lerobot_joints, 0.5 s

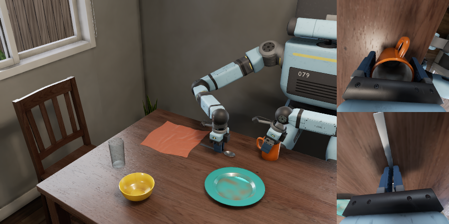R joints 55 44 -61 98 66 -96 -42, 599 -283 13, 0 0 -100, -100 1 0, 8. L joints 77 14 -89 99 78 -73 -2, 511 -78 63, 2 -30 -95, -100 -7 0, 77. Torso joints 159. Camera 1816 351 939, -70 -53 -47, -59 81 -3
{"right_j1.pos": 54.9, "right_j2.pos": 43.6, "right_j3.pos": -61.2, "right_j4.pos": 98.5, "right_j5.pos": 65.8, "right_j6.pos": -96.3, "right_j7.pos": -42.4, "right_grip.pos": 8, "left_j1.pos": 77.1, "left_j2.pos": 14.4, "left_j3.pos": -88.9, "left_j4.pos": 99.1, "left_j5.pos": 77.9, "left_j6.pos": -72.6, "left_j7.pos": -1.7, "left_grip.pos": 82, "t1.pos": 159.2}

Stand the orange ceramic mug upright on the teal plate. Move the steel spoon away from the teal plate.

{"right_j1.pos": 58.2, "right_j2.pos": 43.0, "right_j3.pos": -59.8, "right_j4.pos": 94.8, "right_j5.pos": 67.9, "right_j6.pos": -98.4, "right_j7.pos": -46.0, "right_grip.pos": 0, "left_j1.pos": 79.8, "left_j2.pos": 12.7, "left_j3.pos": -85.7, "left_j4.pos": 92.8, "left_j5.pos": 80.9, "left_j6.pos": -75.3, "left_j7.pos": -1.8, "left_grip.pos": 66, "t1.pos": 159.3}
